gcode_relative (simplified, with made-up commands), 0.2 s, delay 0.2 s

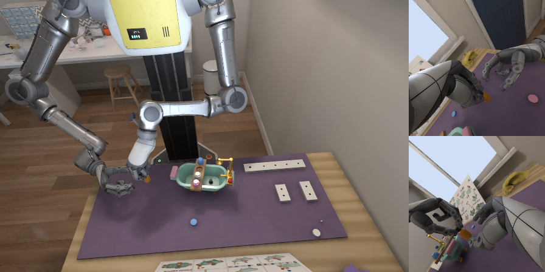R 496 -121 111, 0 100 -9, 100 0 0, 45, tips 14 20 134, 26 81 136, 6 81 136, -11 44 71. L 496 -65 146, 0 0 -100, -90 44 0, 7, tips 16 -37 135, 26 -60 135, 7 -60 135, -12 -46 60. Base. Camera 947 163 780, -69 1 -72, 6 100 -5

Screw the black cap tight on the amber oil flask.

T1 G91 G1 X0.8 Y9.2 Z-1.1 A0.0 B0.0 C0.0 S44.7
T2 G91 G1 X0.0 Y0.0 Z0.0 A0.0 B0.0 C0.0 S0.0
